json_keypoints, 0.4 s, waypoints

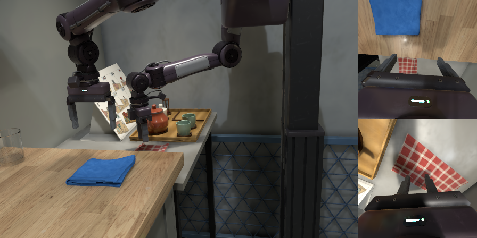R 444 -43 65, 0 0 -100, -54 84 0, 39. L 511 230 208, 0 0 -100, 99 -10 0, 110. Base. Camera 111 1169 515, 15 -94 -30, -99 -14 -7
{"right": {"points": [444.3, -43.5, 185.2, 459.8, -68.0, 65.1, 428.0, -18.8, 65.2]}, "left": {"points": [511.2, 230.9, 328.1, 575.9, 223.8, 208.3, 446.9, 237.1, 208.0]}, "base": [0.0, 0.0, 0.000]}

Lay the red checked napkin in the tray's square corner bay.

{"right": {"points": [438.8, -19.0, 192.3, 447.2, -49.0, 72.4, 431.1, 10.5, 72.2]}, "left": {"points": [511.3, 230.9, 328.1, 576.0, 224.0, 208.3, 447.1, 237.1, 207.9]}}
